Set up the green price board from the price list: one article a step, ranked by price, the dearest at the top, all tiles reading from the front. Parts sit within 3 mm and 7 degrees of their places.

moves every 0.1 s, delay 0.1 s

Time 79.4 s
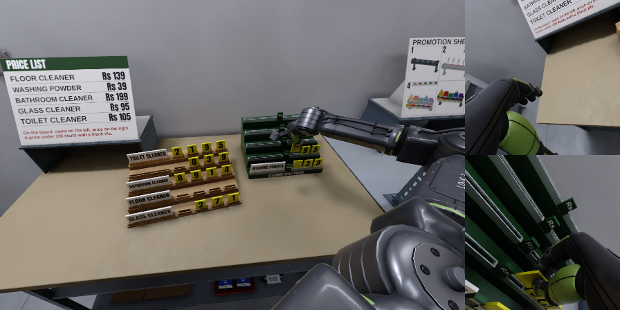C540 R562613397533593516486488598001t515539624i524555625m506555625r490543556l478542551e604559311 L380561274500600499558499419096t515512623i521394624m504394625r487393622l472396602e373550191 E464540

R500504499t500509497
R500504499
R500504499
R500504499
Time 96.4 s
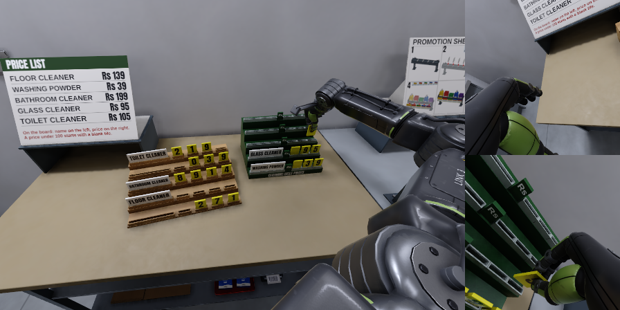C540 R579601412533594510487494599001t515538625i523553626m506554625r490543556l478541551e601557315 L380561274500600499558499419096t515512623i521394624m504394625r487393622l472396602e373551191 E464540

R504501498
R502499498
hold
hold
hold
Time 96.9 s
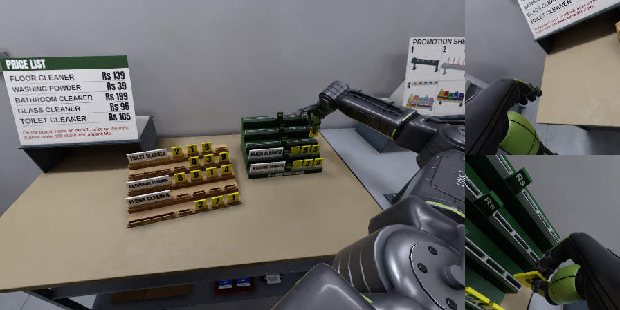C540 R582603412533594510487494599001t515538625i523553626m506554625r490543556l478541551e602557314 L380561274500600499558499419096t515512623i521394624m504394625r487393622l472396602e373551191 E464540

R499500498500501502500
R499502497500501503500
R500504497
R500504498
R500504498
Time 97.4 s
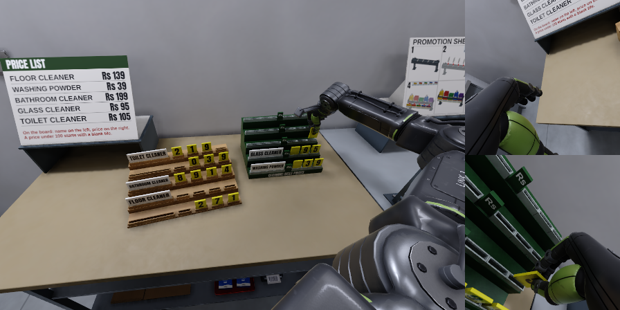C540 R582604412530595509488494599001t515538625i523553626m506554625r490543556l478541551e602558313 L380561274500600499558499419096t515512623i521394624m504394625r487393622l472396602e373551191 E464540

R500504498
R500504498
R499504499
R499504499
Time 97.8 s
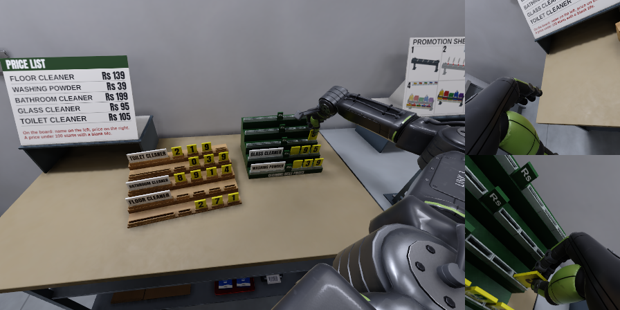C540 R582607411530595509488494599001t515538625i523553626m506554625r490543556l478541551e602558313 L380561274500600499558499419096t515512623i521394624m504394625r487393622l472396602e373551191 E464540

R500504499
R500503498
hold
Rt502512496m499496499
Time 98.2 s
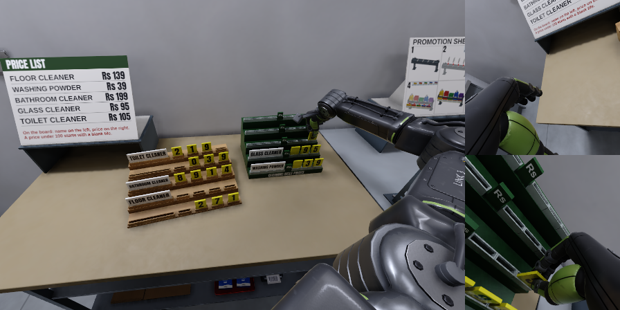C540 R582609411530595509488494599001t515538625i523553626m506554625r490543556l478541551e602558313 L380561274500600499558499419096t515512623i521394624m504394625r487393622l472396602e373551191 E464540

hold
hold
Rt501508497i499496498m500497498
R500498498t500502499i500499499m500499499
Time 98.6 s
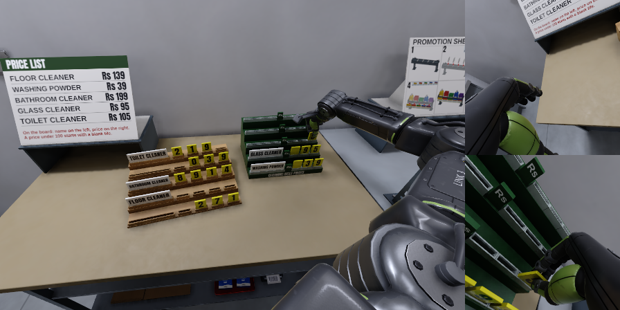C540 R582610411530595509488494599001t515538625i523553626m506554626r490543556l478541551e602558313 L380561274500600499558499419096t515512623i521394624m504394625r487393622l472396602e373551191 E464540

Rt500499500i500501500m500501500
R500495498t500497500i500503500m500504500
R499487498t500495500i499506500m500506500
R495479497t500494500i500508500m500506500r500499502l501498503
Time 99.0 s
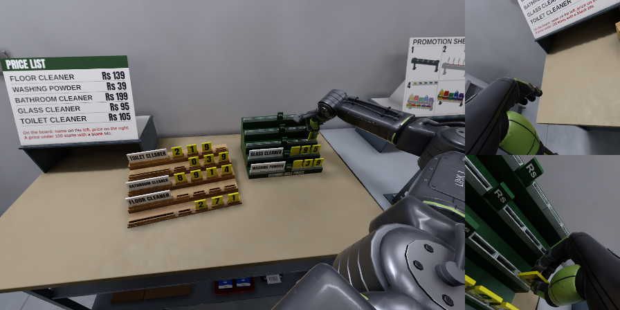C540 R582609411530595509488494599004t515536625i524555626m506556626r490543556l478541551e602558313 L380561274500600499558499419096t515512623i521394624m504394625r487393622l472396602e373551191 E464540

R477480493t500497500i500505500r500498506l500498505
R456487488t500498500i501504500m500503500r500498504l500499504
R439492485r500498506l500499506
R431495483500499500500r500499505e481493520
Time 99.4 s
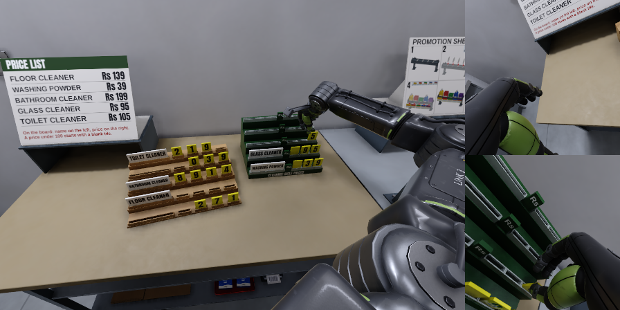C540 R573602409530595510488494599015t515532625i523562626m506562626r490541560l478540555e601557315 L380561274500600499558499419096t515512623i521394624m504394625r487393622l472396602e372551192 E464540

R427496482500498500500e475490523
R427497481500498499500e471490525
R428498480500497499500r500500501e466492527
R428499479500496500500r500500501e463492526
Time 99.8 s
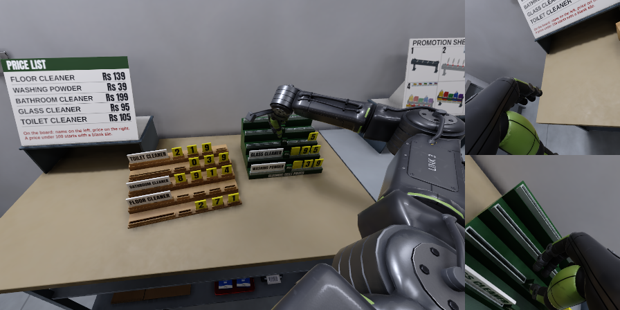C540 R543602402531595510486494599017t515531625i524563626m506563626r490540565l478539559e591554324 L380562274500600499558499419096t515512623i521394624m504394625r487393622l472396602e373551191 E464540

R428502478499496500500e457491526
R428504478499496499500e451491525
R429504478500496499500
R431504478500497500500
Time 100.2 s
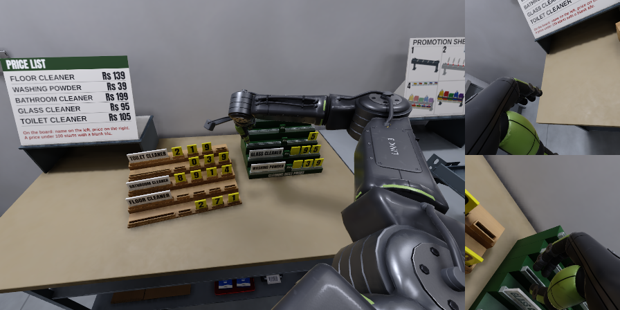C540 R512602393531594512480494598017t515531625i524563626m506563626r490540566l478539559e573550335 L381561274500600499558499419096t515512623i521394624m504394625r487393622l472396602e373551191 E464540

R434505479500498500500
R438505480500498500500e444498510
R447504483e451497505
R455503486500499500500
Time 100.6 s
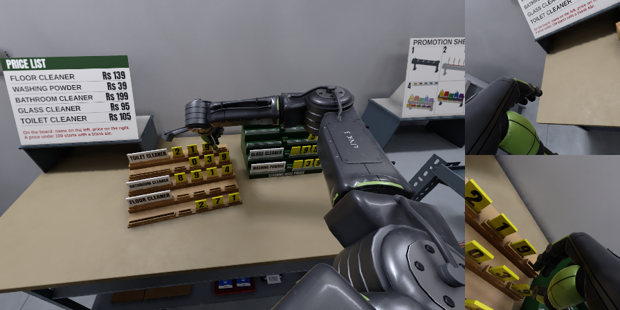C540 R481605384531594513476494597017t515531625i524563626m506563626r490540566l478539559e550550341 L381561274500600499558499419096t515512623i521394624m504394625r487393622l472396602e373551191 E464540

R465504488500499500500
R472503490
R481503494
R488503496
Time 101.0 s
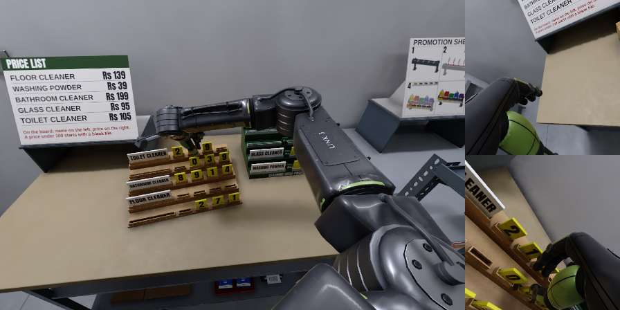C540 R467606380531594513476494597017t515531625i524563626m506563626r490540566l478539559e535550342 L381561274500600499558499419096t515512623i521394624m504394625r487393622l472396602e373551191 E464540

R495501498
hold
hold
R502499500500499500500
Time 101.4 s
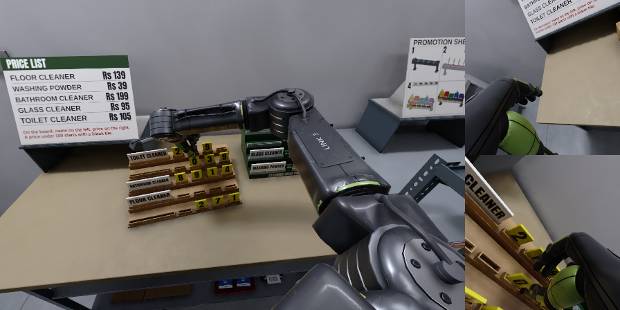C540 R464607379531594513476494597017t515531625i524563626m506563626r490540566l478539559e531551341 L381561274500600499558499419096t515512623i521394624m504394625r487393622l472396602e373551191 E464540

hold
R501502500
R501507500
R501513500
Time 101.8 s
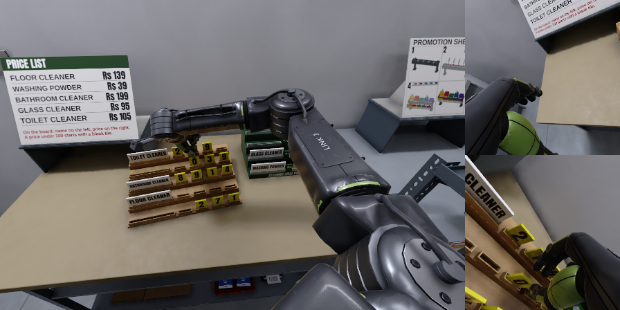C540 R464608379531594514475494597017t515531625i524563626m506563626r490540566l478539559e531551342 L381561274500600499558499419096t515512623i521394624m504394625r487393622l472396602e373551191 E464540

R502515500
R502513500
R501509500
R501505499t500506500i500493500m500494500
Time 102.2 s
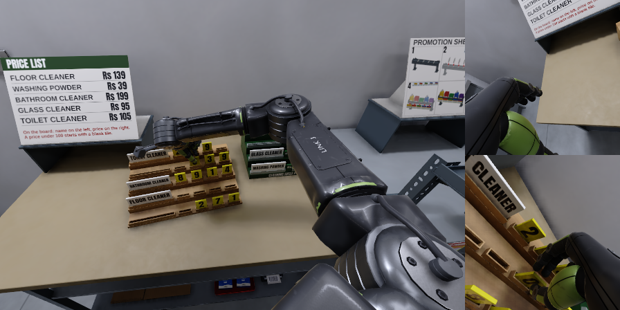C540 R464614379531594514475494597017t515531625i524563626m506563626r490540566l478539559e531554342 L381561274500600499558499419096t515512623i521394624m504394625r487393622l472396602e373551191 E464540

R501501499
Ri500493500m500494500
Rt500505499i500492499m500494499
Rt500505500m500494500
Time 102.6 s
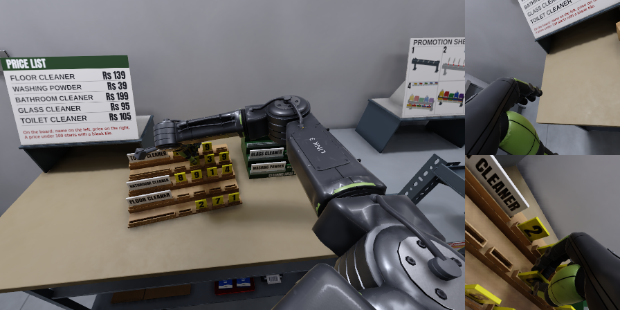C540 R464615379531594514475494597006t515536625i524557626m506557626r490540566l478539559e531555342 L381561274500600499558499419096t515512623i521394624m504394625r487393622l472396602e373551191 E464540

Rt500502500m500497500
Rt501505498i499498499m500499499
Rt501510496i498496498m500498497r500500497l501501498
R501493500t501512496m500497497
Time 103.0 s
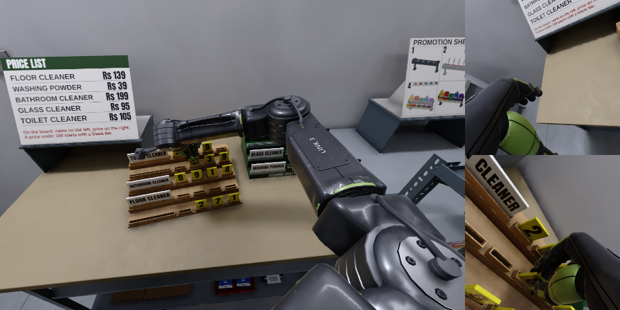C540 R464615379531594514475494597002t515537625i525553626m506554626r490540566l478539559e531555342 L381561274500600499558499419096t515512623i521394624m504394625r487393622l472396602e373551191 E464540

R501482500i498494498m500495498r500500497l501501497e500488499
R506469501r500500497 Le500499500
R514460504l500500498
R530459510500501500500r500500497l500500498
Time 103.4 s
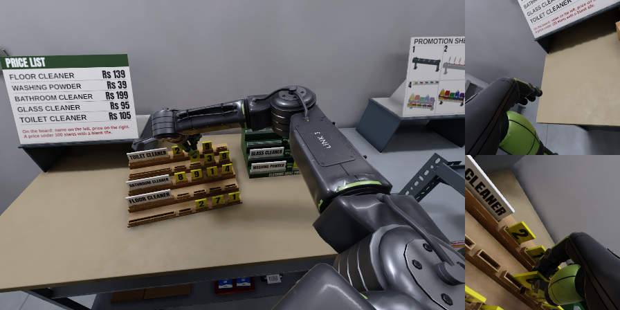C540 R465606380531594514475494597001t515538624i524554626m506555626r490540562l479540556e532551341 L381561274500600499558499419096t515512623i521394624m504394625r487393622l472396602e374551191 E464540

R550472516500502500500
R564480520500502500500r500501497l500501498
R571488521500502500500
R572492520500503500500r500501498l500501498
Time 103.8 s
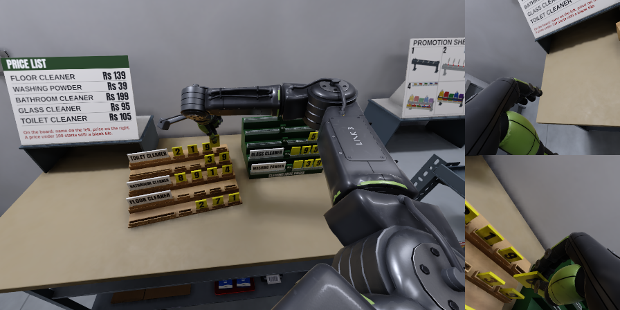C540 R483596386531594513477494597001t515538624i524553626m506554626r490540559l479540554e550546341 L381561274501600499558499419096t515512623i521394624m504394625r487393622l472396602e373551191 E464540

R570495518500503500500e553504485
R570496518500503500500r500501498l500501498e551504481
R571498518500503500500
R571500518500503499500
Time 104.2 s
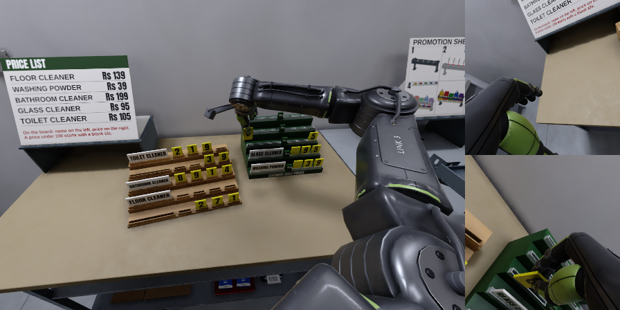C540 R517594395532594512481494598001t515538624i524553626m506554626r490542557l478542551e574548334 L381561274500600499558499419096t515512623i521394624m504394625r487393622l472396602e373551191 E464540

R572502518500503499500m499495497r499501499
R570504518500502500500
R565507517500502500500
R557508515501502500500
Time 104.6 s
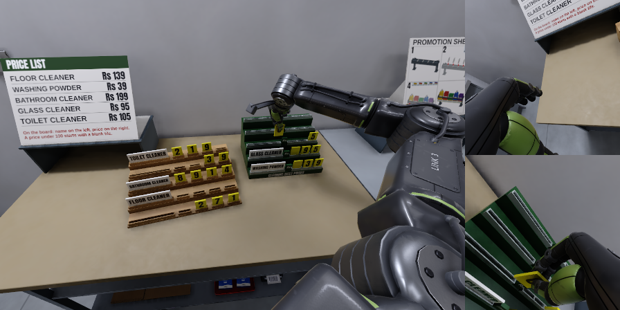C540 R547595403532594510485494599001t515538624i524553626m506554625r490543556l478542551e591553324 L381561274500600499558499419096t515512623i521394624m504394625r487393622l472396602e373550191 E464540

R548509512
R539510510501501500500
R531510508
R522508505500501499500
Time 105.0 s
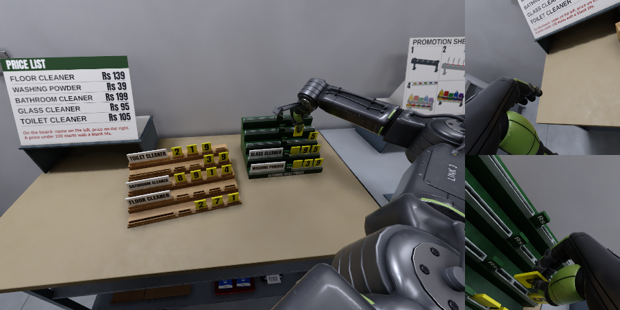C540 R566600409532594510487494599001t515538624i524553626m506554625r490543556l478542551e598556318 L380561274500600499558499419096t515512623i521394624m504394625r487393622l472396602e373551191 E464540

R513506502
R507504500
hold
hold
